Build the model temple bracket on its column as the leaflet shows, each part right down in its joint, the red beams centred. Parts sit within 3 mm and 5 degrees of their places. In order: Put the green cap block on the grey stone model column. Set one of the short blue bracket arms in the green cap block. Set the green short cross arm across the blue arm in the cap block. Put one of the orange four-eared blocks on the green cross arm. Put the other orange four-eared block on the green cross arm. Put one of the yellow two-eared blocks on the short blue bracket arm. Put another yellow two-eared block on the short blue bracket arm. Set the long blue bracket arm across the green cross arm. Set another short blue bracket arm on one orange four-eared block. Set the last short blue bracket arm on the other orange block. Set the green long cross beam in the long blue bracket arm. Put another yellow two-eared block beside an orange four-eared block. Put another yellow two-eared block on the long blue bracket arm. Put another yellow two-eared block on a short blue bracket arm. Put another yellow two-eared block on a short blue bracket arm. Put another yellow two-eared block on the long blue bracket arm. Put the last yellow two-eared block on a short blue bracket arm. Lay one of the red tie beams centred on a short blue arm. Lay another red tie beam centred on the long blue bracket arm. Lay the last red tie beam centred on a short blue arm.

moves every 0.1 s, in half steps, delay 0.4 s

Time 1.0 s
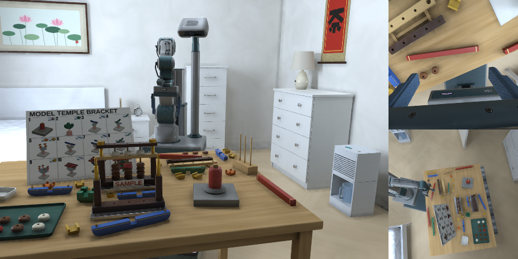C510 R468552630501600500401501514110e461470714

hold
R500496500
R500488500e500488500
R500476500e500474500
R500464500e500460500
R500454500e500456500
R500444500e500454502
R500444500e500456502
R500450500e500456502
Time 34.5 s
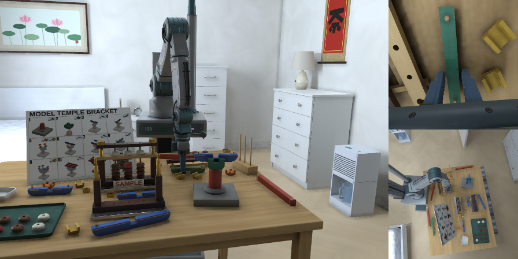C510 R488605579500600501512501401020e481460595

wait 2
R500488500
R500474500
R502460498
R502452498
R502440496
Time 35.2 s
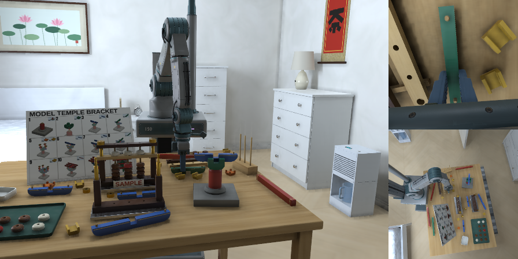C510 R488605579500600501512501401017e481460595

R502430496500502500500
R504418496500512500500
R506414495500522500500
R507416491500532500500
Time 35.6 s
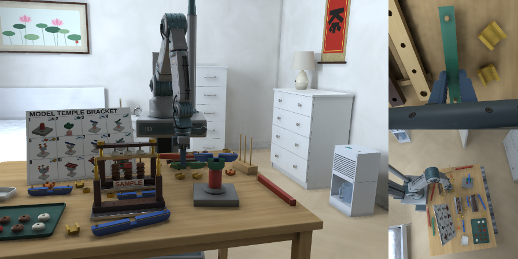C510 R488598579500600500512500401017e478454599

R507424487502536500500
R510434483502538500500
R512440479500538500500
R512446475500538500500
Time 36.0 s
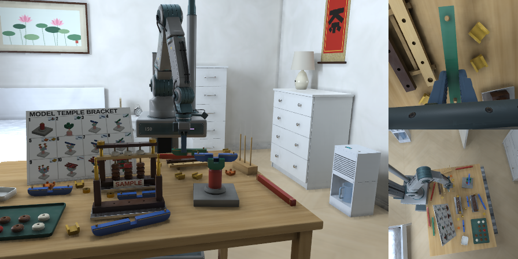C510 R489582578500600500504500400017e473443611

R514450473500538500500
R517458469500538500500e513494517
R519462466500538500500e515498509
R519468462500538500500e516504499
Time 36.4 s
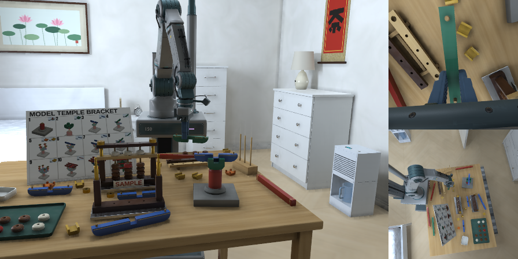C510 R491568575500600500478500402017e472437621

R520474460500538500500
R522482458500538500500
R524486456500538500500
R524492456500538500500
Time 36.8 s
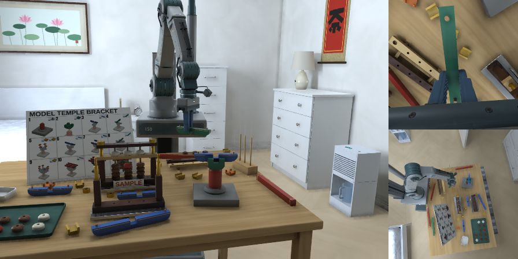C510 R495558569500600501453500412017e474435625

R522494454498536500500
R524498454498536500500
R524498452500538500500
R526500450500538500500
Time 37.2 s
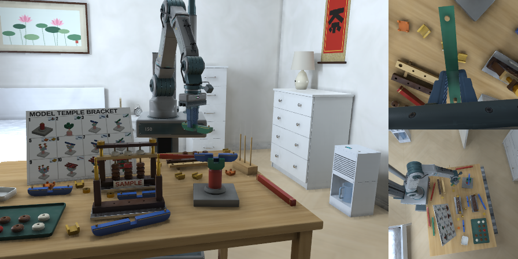C510 R499554560500600501431501428017e477438622

R527500448500538498500
R529500448498538498500
R529500444498538500500
R531502440500538500500
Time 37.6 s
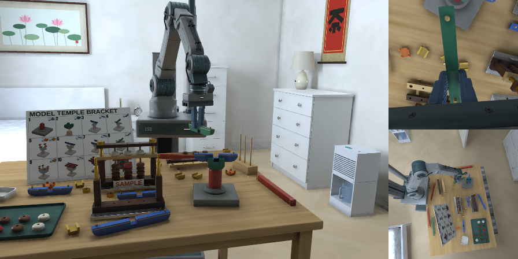C510 R504553551500600501414500449017e482442616

R534508435500536500500
R534514437500532500500
R531520442498526500500
R524526454498516500500
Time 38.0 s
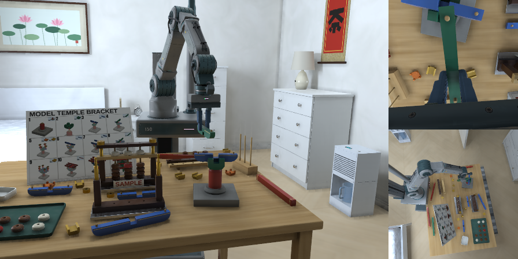C510 R510553540501600500404501474017e487448610

R515530467
R508530483
R503526494
R502514498
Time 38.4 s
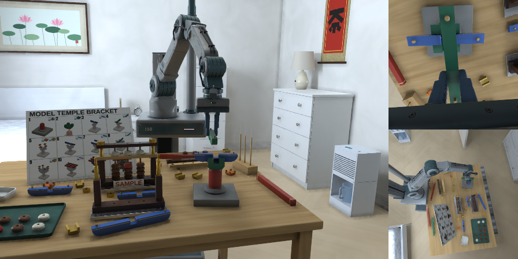C510 R517556527500600501400500497017e493458601

R500506500
hold
hold
hold
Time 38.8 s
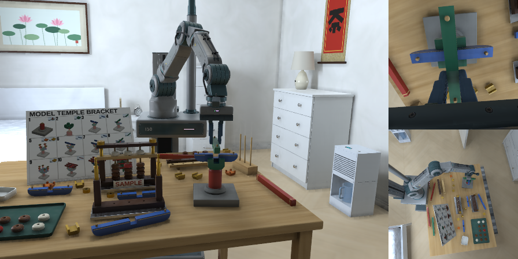C510 R519562522500600500400500499017e495464597

hold
R500502498
R502504498500502500500
R502510498
R502516500
R500516500
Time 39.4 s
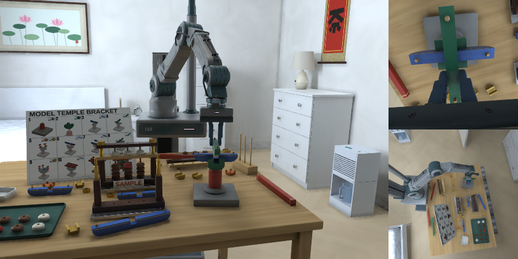C510 R519563522500600500400500499017e495464597

R498514500
R498510498
R500510500
R500510500
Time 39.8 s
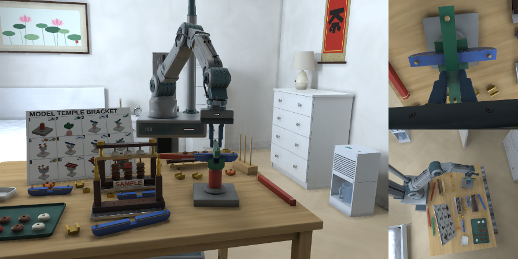C510 R520565522500600500400500500017e496466596

R500510500
R500510500
R500510500
R500510500
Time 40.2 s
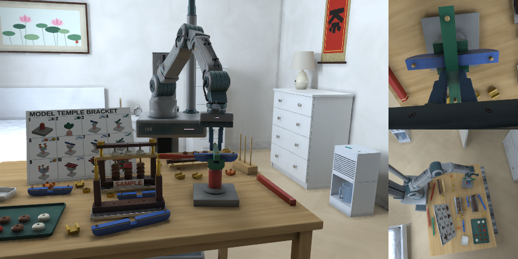C510 R519567522500600500400500500017e496467595

R500510500
R500508500
R500506502
hold
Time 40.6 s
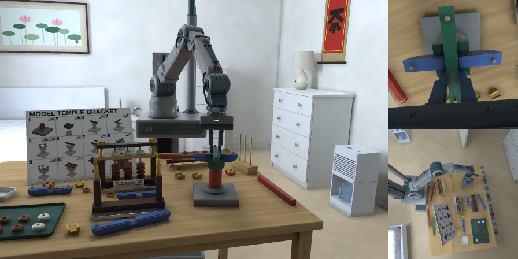C510 R520569522500600500400500500017e496468595

hold
hold
R500500500500500500515
hold
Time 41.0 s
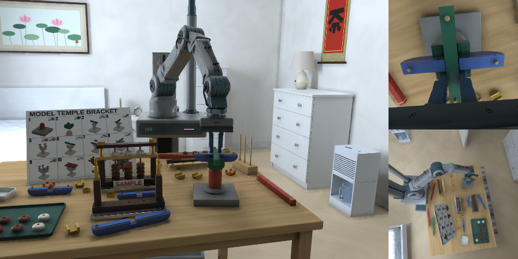C510 R520571522500600500400500500017e496468594

hold
hold
hold
hold
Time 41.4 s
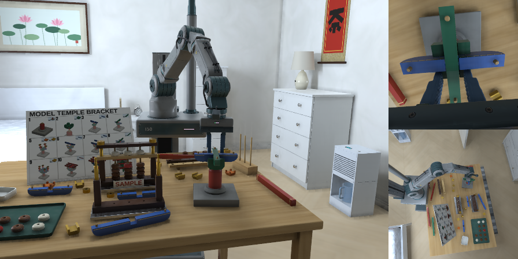C510 R520571522500600500400500500032e496468594

R500488500
R500474500
R500460504
R503456512500498500504
R509464535500494500500
R517476558500488500503
R521494578500484500500
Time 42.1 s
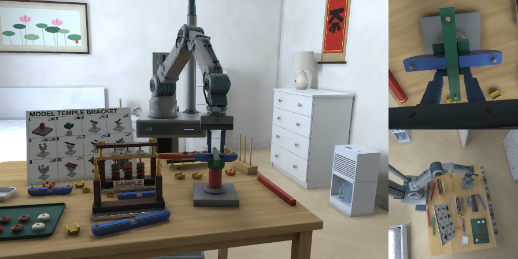C510 R520568522500600500400500500032e496467595

R524506588500480500500
R528518597502474500500
R531522601502470500505
R531526603500468500500
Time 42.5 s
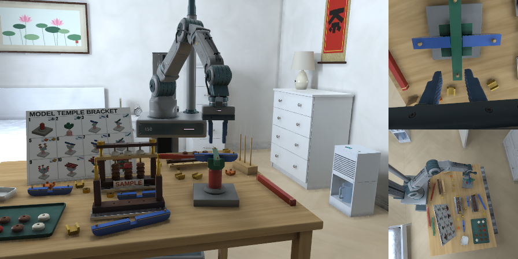C510 R522562530501600500400501494035e496460601

R531530601500468500504
R532540597500468500500
R531554587502468500500
R528568573502472500500
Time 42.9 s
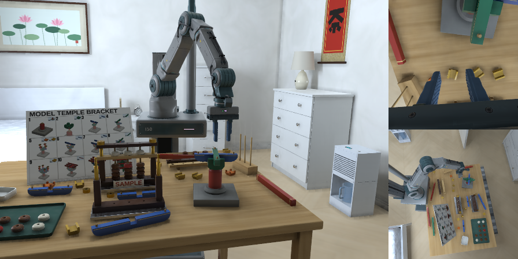C510 R528565550501600500403501476040e497452610

R523578554500476500503
R517578536500480500500
R514572519500484500500
R511564509
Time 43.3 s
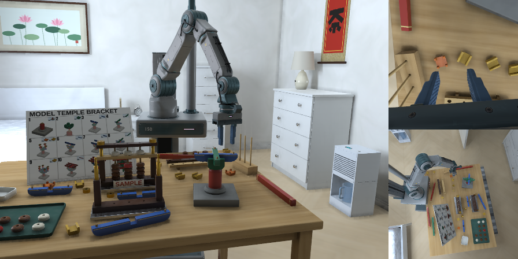C510 R534575569501600500411501455043e500449616

R510556503
R506544503
R502534500
R500518500
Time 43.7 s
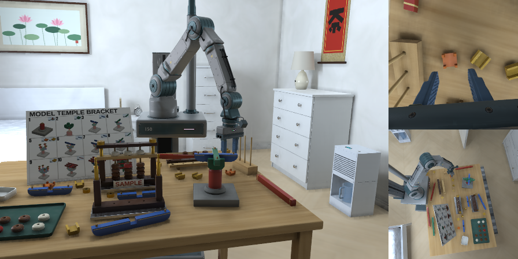C510 R538590576500600500418500443046e506456612

hold
R500500500
R500500500500498500500
hold
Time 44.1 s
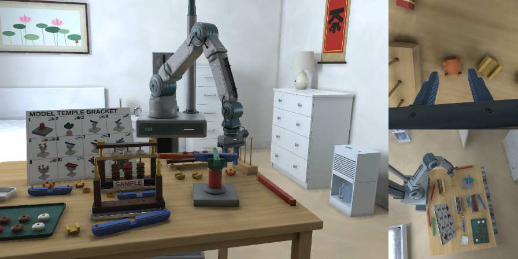C510 R539599576500600500418500443046e511463608

hold
R500508500500500500503
R502516498500500500503
R502524498500500500495
R502524500
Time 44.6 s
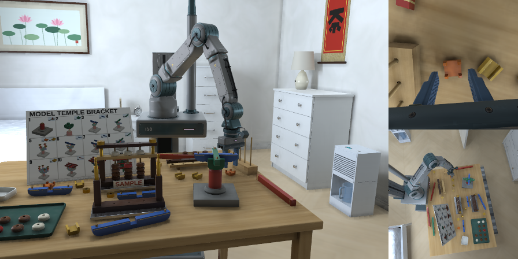C510 R539599576500600500418500443046e511463608

R500524500
R500522500
R500518500
R500514500
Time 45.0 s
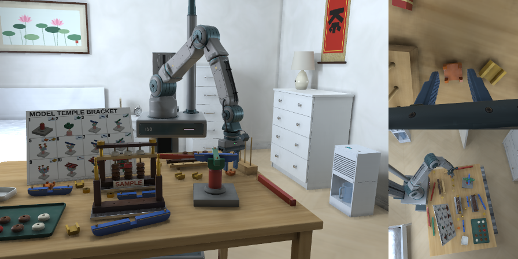C510 R539603576500600500418500443044e512466607

R500508500
hold
hold
R500500500500500500495
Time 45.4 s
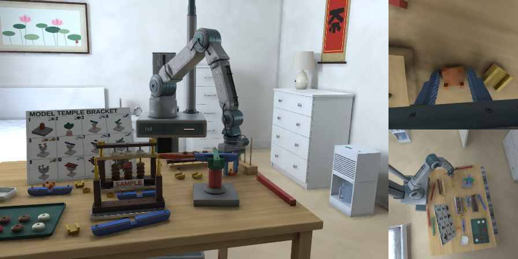C510 R539607576500600500418500443044e513469605

hold
hold
R500498500500500500495
hold
R500500500500500500495
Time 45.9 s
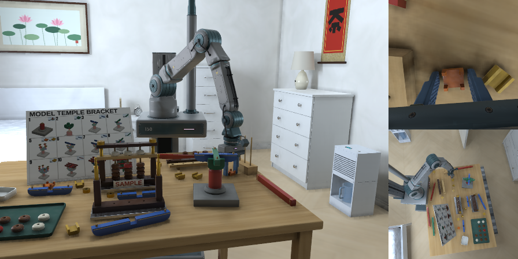C510 R539608576500600500418500443042e514470605

hold
R500500500500500500495
hold
hold
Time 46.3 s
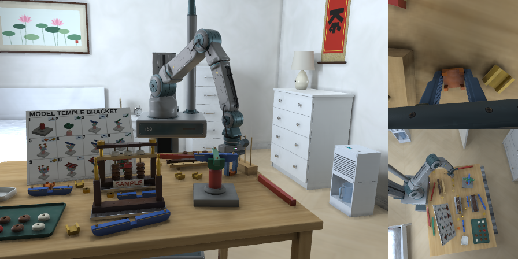C510 R540607576500600500418500443034e514470605

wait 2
R498488500
R498474500
R498460498
R496452498
R496440498
R496428500e479452532
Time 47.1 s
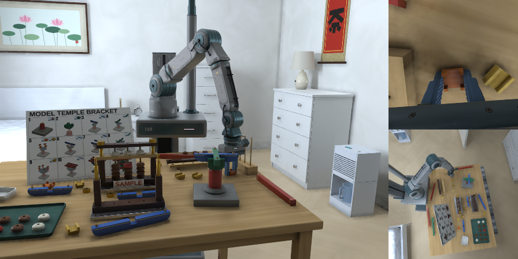C510 R539607576500600500418500443030e514469605

R496418498500504500500
R496410496500508500500
R493402491500516500500
R489398485500524500500
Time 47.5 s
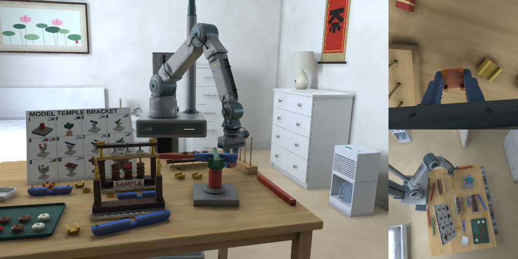C510 R539597575500600500418500443030e510462608

R486400473500528500500
R481406460502532500500
R473422439502534500500
R466440425502534500500
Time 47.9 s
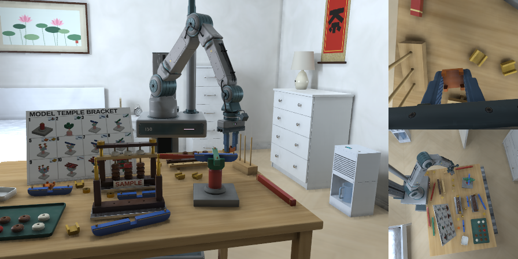C510 R538579574501600500415501447030e504451617

R461466412500534500500
R460486404500534500500
R460502406500530502500
R463506413500524500500
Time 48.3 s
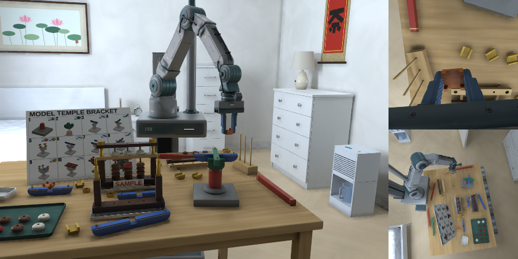C510 R534560567501600500406501467030e497444622

R471512423500518500500
R474516433498514500500
R480524448
R485528463
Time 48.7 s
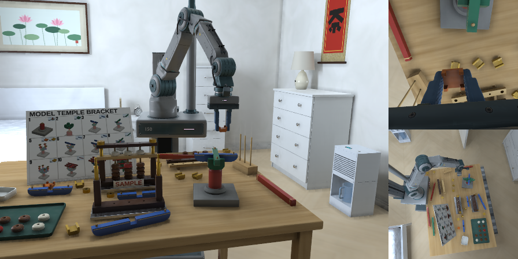C510 R526556548500600501401501490030e496449614

R490528479
R495526490
R500514498
R500506500
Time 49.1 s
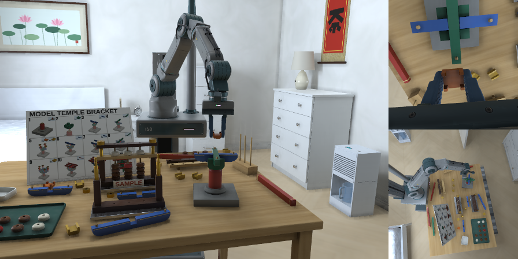C510 R521559534500600501400500500030e496456605

R500500500
hold
hold
R500502500500502500500
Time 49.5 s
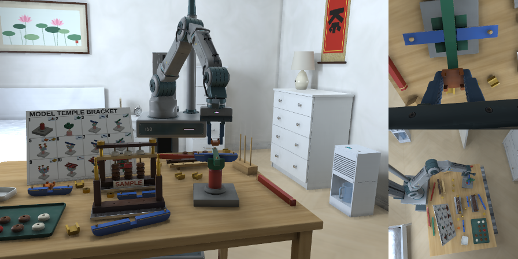C510 R520564531500600500400500500030e496459602

R498504498
R498506498
R498506498
R500506500
R500506500
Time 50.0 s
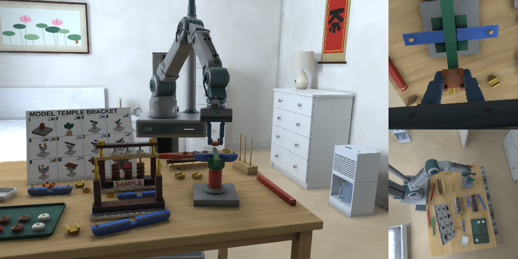C510 R520564531501600500400501501030e496459602

R500508502
R500508502
R500506500
R500506500
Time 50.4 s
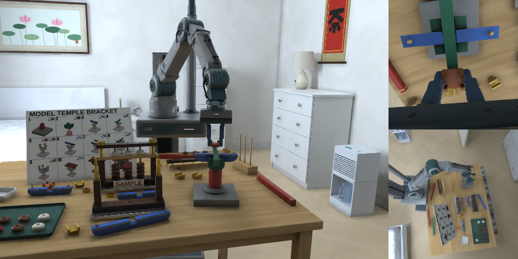C510 R520565531501600500400501501030e496460601

hold
hold
hold
R500500500502500500514
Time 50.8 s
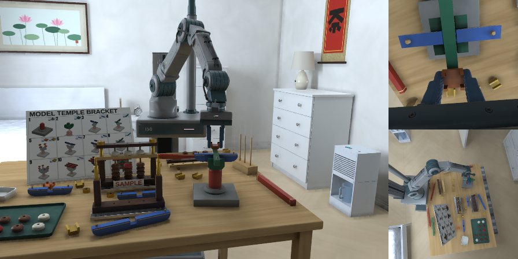C510 R520567531500600500400500501030e496460601

hold
hold
hold
hold
hold
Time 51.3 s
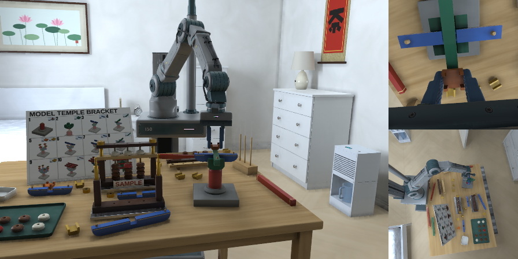C510 R520567531500600501400500501032e496461600

R498488500
R498474500
R498460500
R496452500
R480448498
R458448498
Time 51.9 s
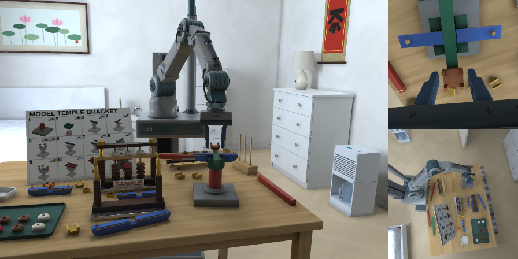C510 R520566531500600501400500501044e496461600

R430460500
R411472502
R398486501500502500500
R392494501
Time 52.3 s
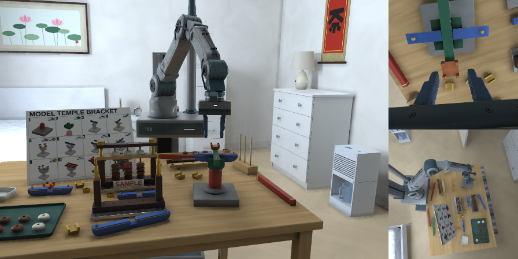C510 R517556531500600501400500501044e494457603

R388500498e460484503
R388500498
R392500499
R392500501
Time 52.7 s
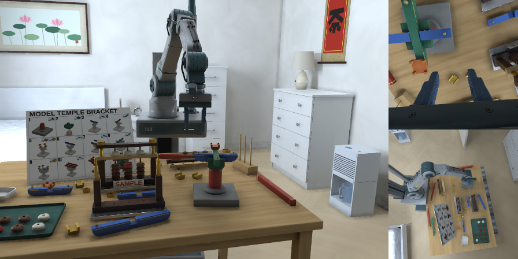C510 R499551531501600501400501502044e485451606

R390502500
R390500500500502500500
R389500502
R389500502
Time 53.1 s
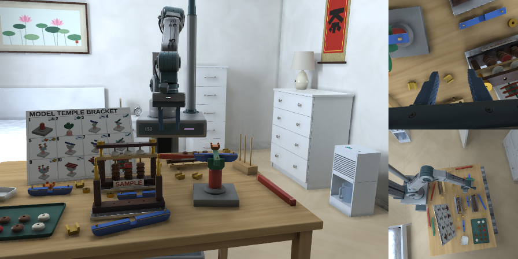C510 R476551531501600501400501502044e477448606

R389500502
R390500500
R389500502
R389500502500502502500
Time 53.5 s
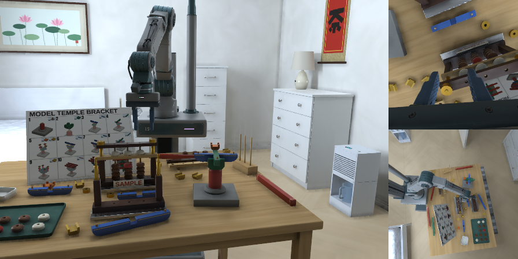C510 R454552532501600501400501503044e467447605

R390500500
R392500499
R390502500
R390504500498502500500
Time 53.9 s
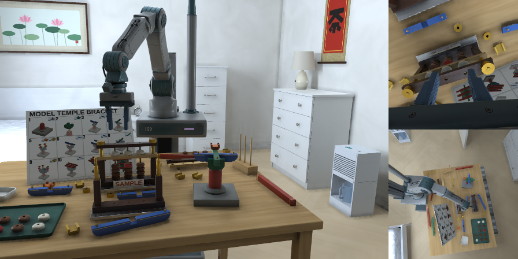C510 R431552532501600501400501503044e457448603

R390502500
R392504501
R394512501
R396526501
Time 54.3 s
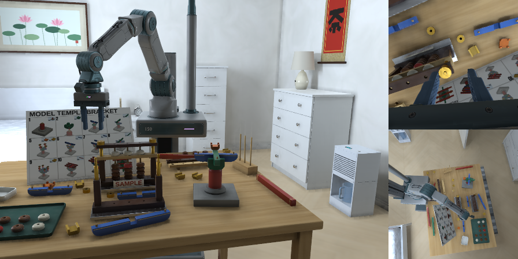C510 R409552533500600501400500503044e446452601

R403546502
R415564503500502500504
R435580504
R451592506e466560477
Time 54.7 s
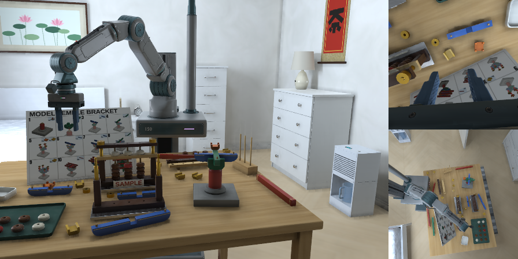C510 R387554533501600500400501504044e434458598

R469598505500500502497
R484598505
R494590503
R498580504498500500500
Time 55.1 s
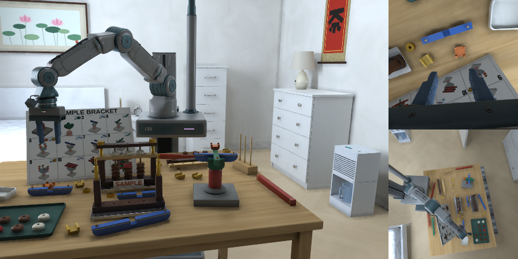C510 R371567534501600500400501505048e422470594

R500566502
R500556502
R502544502
R500532502
